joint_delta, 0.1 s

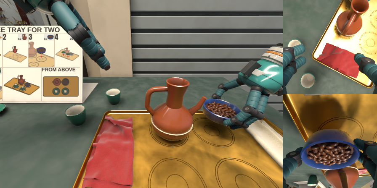R joints 69 73 -75 98 110 -53 -148, 458 -225 58, 2 47 -88, -100 5 0, 80, tips 0 -50 146, 12 47 147, -12 49 146. L joints 88 69 -71 119 -87 56 -85, 443 87 211, 21 -46 -86, -91 -42 0, 84, tips 0 51 145, 12 -50 147, -12 -50 147. Torso joints 481. Base. Head 0 30. Camera 199 0 260, 87 0 -50, 0 -100 0

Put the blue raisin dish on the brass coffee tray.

R504511482538484526523485t500518499i500488500m500485499 L502502501502500501502501t500500500i500500500m500499500 T499 B500500500 E500500
